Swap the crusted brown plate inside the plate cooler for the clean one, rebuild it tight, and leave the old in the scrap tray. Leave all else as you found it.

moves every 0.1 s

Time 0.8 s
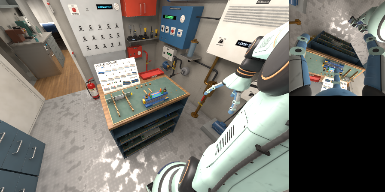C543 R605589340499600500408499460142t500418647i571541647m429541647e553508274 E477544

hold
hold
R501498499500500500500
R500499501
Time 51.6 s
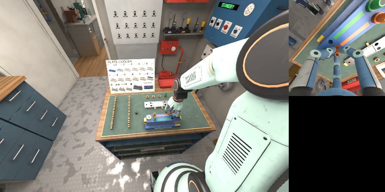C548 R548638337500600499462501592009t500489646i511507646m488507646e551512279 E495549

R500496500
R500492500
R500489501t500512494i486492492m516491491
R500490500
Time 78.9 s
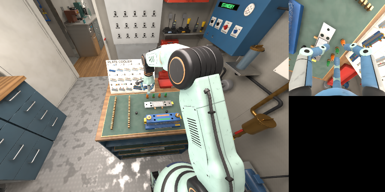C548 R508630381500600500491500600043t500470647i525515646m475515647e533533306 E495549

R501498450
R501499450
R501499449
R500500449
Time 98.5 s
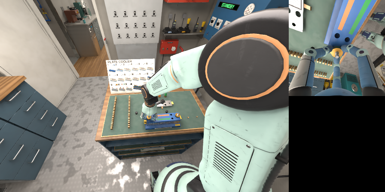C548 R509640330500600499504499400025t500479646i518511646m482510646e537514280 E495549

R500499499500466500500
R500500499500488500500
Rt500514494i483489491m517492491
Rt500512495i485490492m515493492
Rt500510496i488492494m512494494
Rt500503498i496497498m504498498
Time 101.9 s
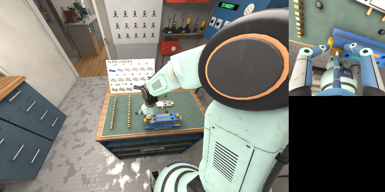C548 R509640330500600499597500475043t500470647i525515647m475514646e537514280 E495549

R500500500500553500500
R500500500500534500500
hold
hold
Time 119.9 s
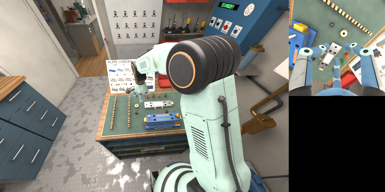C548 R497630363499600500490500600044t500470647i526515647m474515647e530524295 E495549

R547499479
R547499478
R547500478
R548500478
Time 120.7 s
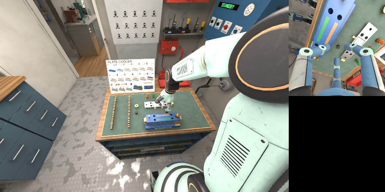C548 R539630343498600500491500600043t500470647i526515647m474515647e548512278 E495549

R547500478
R542501481499500498500
R531503486
R518503493
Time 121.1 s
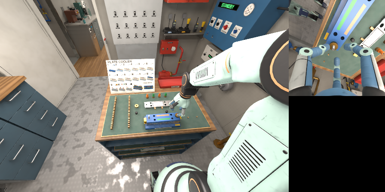C548 R556630335499600500491500600043t500470647i526515647m474515647e553509272 E495549

R507502497
hold
R500500500
hold
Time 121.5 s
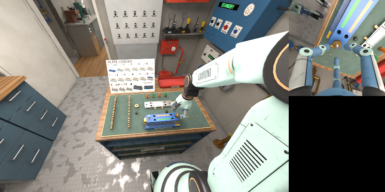C548 R558631334500600499491501600043t500470647i526515647m474515647e554509272 E495549

hold
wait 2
R500507500500518500500
R499514500500535500500
R499517500500542500500
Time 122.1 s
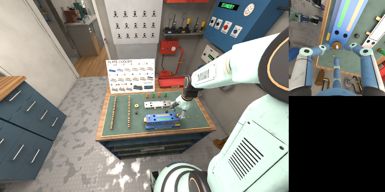C548 R558634335500600499516501599043t500470647i526515647m474515647e554510274 E495549

R499518500501541500500
R499516499501527500500
R500513499500512500500
R500507500
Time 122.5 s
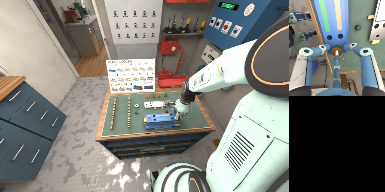C548 R557641334500600499555500583043t500470647i526515647m474515647e554512279 E495549

hold
hold
Rt500505500i495498500m504497500
hold
Rt500505500i495498500m505497500
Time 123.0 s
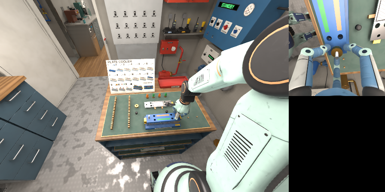C548 R557641334500600499555500583037t500474647i523513647m477513647e554512280 E495549

Rt500505500i496497500m505498500
Rt500505500i496497500m505498500
Rt500505500i496497500m505497500
R500500500500496500500t500501499i499499499m502499499
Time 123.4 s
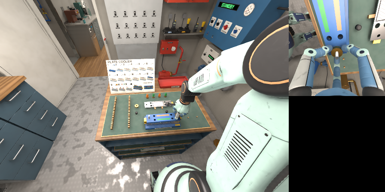C548 R557641334500600499555500583028t500478647i519511647m481511647e554512280 E495549

R500500500500476500500t500507497i491495496m509495496
R500501500500455500500t500513494i484491491m517491491
R500500500500445500500t500517492i480487488m522489487
R500500500500443500500i481487489
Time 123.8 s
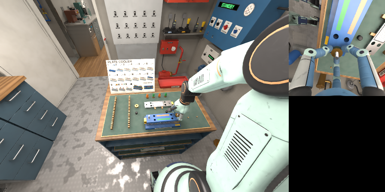C548 R557641334500600500502500600026t500479646i518511646m481510646e554512280 E495549

R500500501500443500500m521490488
R500499501499442500500
R499499500499443500500m520490489
R499499500500443500500
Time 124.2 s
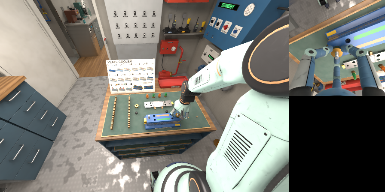C548 R557641334500600499426501567023t500480646i517509646m483509645e554512280 E495549

R500499500500443500500
R500499500500442500500
R500500500500443500500
R500500500500444500500
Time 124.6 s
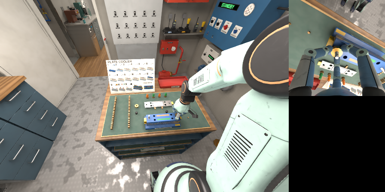C548 R557641334500600499401500487025t500479646i518510646m483510646e554512280 E495549

R500499500500443500500
R500499500500442500500
R500500500500442500500
R500500500500447500500
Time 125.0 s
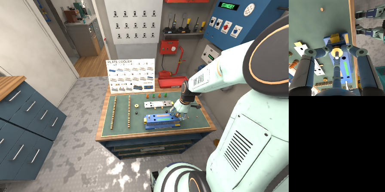C548 R557641334500600499446499416025t500479646i518510646m483510646e554512280 E495549

R500500500500467500500m518489490
R500500500500489500500
hold
Rt500511496i486492493m513492494
Rt500508497i489494495m510494496
Rt500503499i496498499m504498499
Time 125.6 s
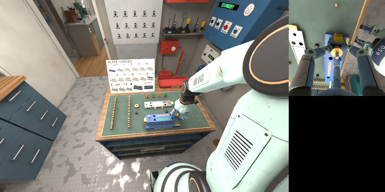C548 R557641334500600499472499404026t500479646i518510646m482510646e554512280 E495549

R500500500500501500500t500499500i501500500m499500500
R500500500500504500500t500497500i502501500m498501500
R500500500500509500500t500496499i504502499m496502499
R500500500500529500500t500493499i506504499m493504499
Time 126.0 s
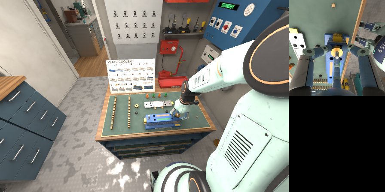C548 R557641334500600499461499408033t500475646i522512646m479512646e554512280 E495549

R500500500500549500500t500495500i505504500m494503500
R500500500500557500500
R500500500500558500500
R500500500500559500500
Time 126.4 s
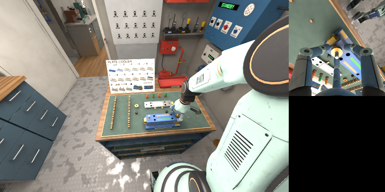C548 R557641334500600499405499470043t500471646i526515646m474515646e554512279 E495549

R500500500500560500500
R500500500500560500500
R500500500500560500500
R500500500500559500500
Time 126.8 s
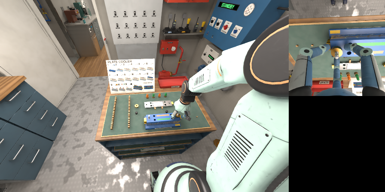C548 R557641334500600499417500556043t500471646i526515646m474515646e554512279 E495549

R500500500500559500500
R500500500500559500500
R500500500500560500500
R500500500500560500500
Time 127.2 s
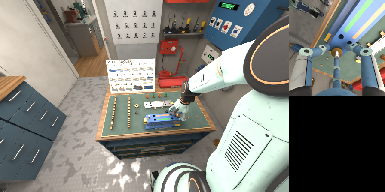C548 R557641334500600499492501600043t500471646i526515646m474515646e554512279 E495549

R500500500500559500500
R500500500500559500500
R500500500500559500500
R500500500501559500500
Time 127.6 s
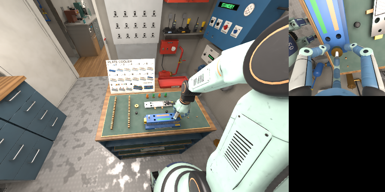C548 R557641334500600499565501576043t500471646i526515646m474515646e554512279 E495549

R500500500501559500500
R500500500500559500500
R500500500500559500500
R500501500500560500500
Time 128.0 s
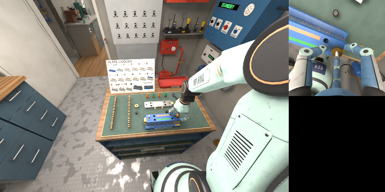C548 R557641334500600499599500485043t500471646i526515646m474515646e554512279 E495549

R500500500500559500500
R500500500500559500500
R500500500500559500500
R500500500500559500500
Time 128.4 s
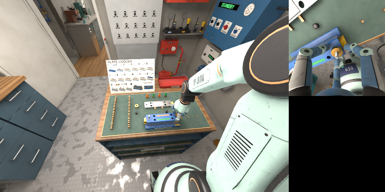C548 R557641334500600499560499420043t500471646i526515646m474515646e554512280 E495549

R500500500500555499500
R500500500500535499500
hold
hold
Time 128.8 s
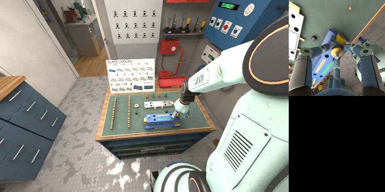C548 R557641334500600499511499401043t500471646i526515646m474515646e554512280 E495549

R500500500500500500500
hold
Rt500504500i496497500m504498500
hold
Rt500504500m504498500
Rt500504500i496498500m504498500
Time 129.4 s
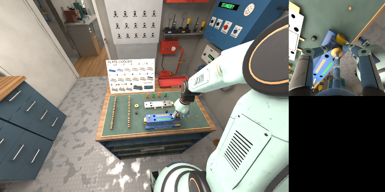C548 R557641334500600499511499401034t500475646i522513646m478513646e554512280 E495549

Rt500504500i496498500m504498500
Rt500504500i496498500m504498500
Rt500502500i496498500m504498500
Rt500502499i497498499m503498499
Rt500509496i489494494m511494494
Rt500515494i482489490m518490490
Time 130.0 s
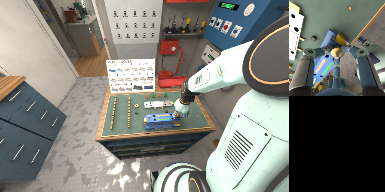C548 R557641334500600499511499401026t500479646i518510646m482511646e554512280 E495549

R500500500500496500500t500516493i480489489m519489489
R500500500500475500500i481489489
R500500500500453500500
R500499500500443500500
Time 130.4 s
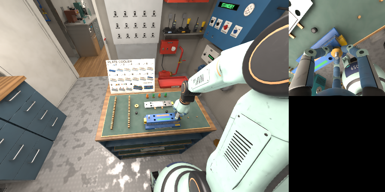C548 R557641334500600499555499416025t500479646i517511646m482510646e554512280 E495549

R500499500500441500500
R500500500500440500500
R500499500499440500500
R500499500499441500500
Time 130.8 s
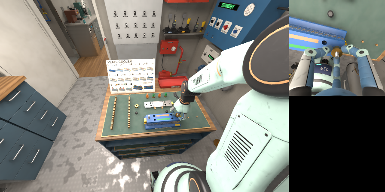C548 R557641334501600499600499491025t500479646i517511646m482510646e554512279 E495549

R500500500500440501500
R500499500500441501500
R500499500500441500500i483487490m520490489
R500500500500441500500
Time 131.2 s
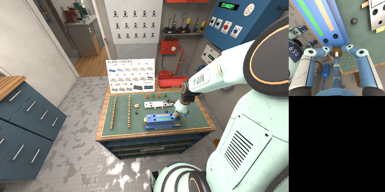C548 R557641334500600500569500572025t500479646i517510646m482510646e554512279 E495549

R500499500500440500500
R500499501500440500500
R500500501500441500500
R500499500500441500500
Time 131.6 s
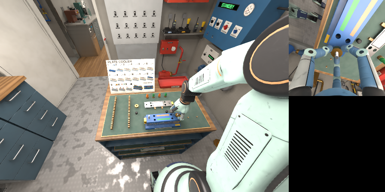C548 R557641334499600500487500599025t500479646i518510646m482510646e554512280 E495549

R499499500500441500500
R499500500500441500500
R500499500500441500500
R500499500500440500500
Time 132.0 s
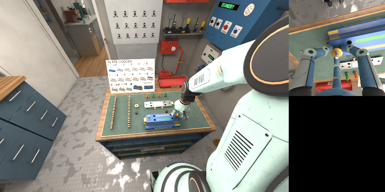C548 R557641334499600499415500552025t500479646i518510646m482510646e554512279 E495549

R499500500500441500500
R499499500500441500500
R499499500500441499500
R500499500500440500500
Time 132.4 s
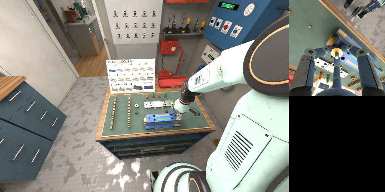C548 R557641334500600499406500466025t500479646i518510646m482510646e554512279 E495549

R500499500500441500500
R500500500500441500500
R500499500500445500500
R500499500500465500500
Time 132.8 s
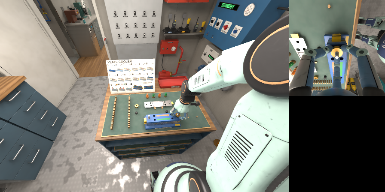C548 R557641334500600499461499408025t500479646i518510646m482510646e554512279 E495549

R500500500500487500500
hold
hold
Rt500512495i486492493m514492493
R500499500500502500500t500504498i495497498m505497498
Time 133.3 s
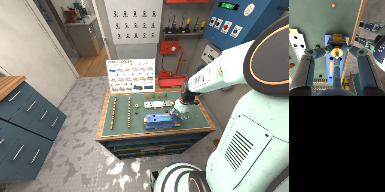C548 R557641334500600499465499406025t500479646i518510646m482510646e554512279 E495549

R500499500500504500500t500499500i501500500m499500500
R500500500500509500500t500497500i503501500m497501500
R500500500500528500500t500495500i504502500m496502500
R500500500500547500500t500493500i506504500m493504500
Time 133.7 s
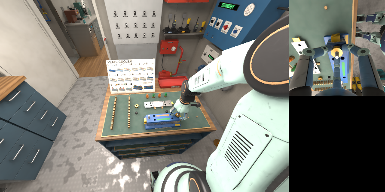C548 R557641334500600499438499421034t500474646i522512646m479512646e554512279 E495549

R500500500500556500500m495503500
R500500500500557500500i503503500
R500500500500557500500
R500500500500558500500
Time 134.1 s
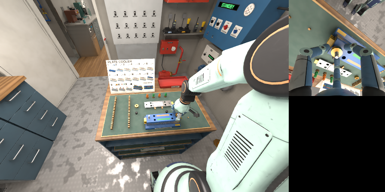C548 R557641334500600499401500485043t500470646i526515647m475515646e554512279 E495549

R500500500500557500500
R500500500500557500500
R500500500500558500500
R500500500500558500500
